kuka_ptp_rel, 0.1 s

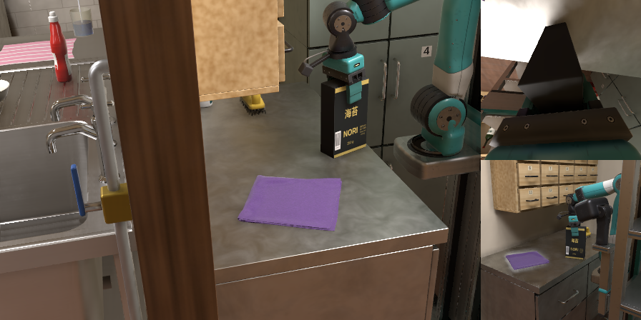R joints 2 -12 127 8 72 -30, 469 -128 153, -12 -4 -99, 35 -94 -1, 52. Torso joints 537. Camera 995 1170 690, -17 -87 -46, -97 22 -5

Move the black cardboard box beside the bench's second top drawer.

PTP_REL {A1 2.03, A2 0.05, A3 -1.00, A4 1.46, A5 0.74, A6 -2.19}
GRIP(41.5)
